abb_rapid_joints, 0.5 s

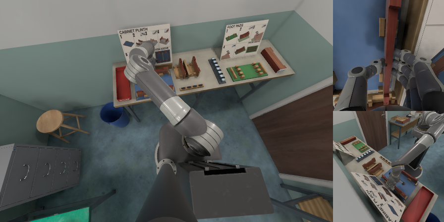R joints -46 75 -48 67 42 61 -33, 743 251 75, 15 2 -99, 97 16 15, 11, tips 0 -18 175, 30 17 177, 0 16 178, -30 16 178. Torso joints 880. Base. Camera -3 153 904, 37 -2 -93, -6 -100 0
MoveAbsJ [-45.8,74.6,-48.0,67.3,41.6,60.8,-33.4], vmax, fine, tool0;
g_MoveTo 11.1;
Set_thumb [0.0,-18.1,175.4];
Set_index [30.3,17.0,177.2];
Set_middle [0.0,16.4,177.6];
Set_ring [-30.3,15.9,177.8];
Set_torso [879.9];
Set_base [0.0,0.0,0.0];

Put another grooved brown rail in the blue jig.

MoveAbsJ [-45.7,74.3,-48.0,67.4,41.5,61.0,-33.6], vmax, fine, tool0;
g_MoveTo 16.7;
Set_thumb [0.0,-21.1,175.8];
Set_index [30.3,20.5,177.7];
Set_middle [0.0,20.0,178.0];
Set_ring [-30.3,19.5,178.2];
Set_base [-0.2,0.0,0.0];
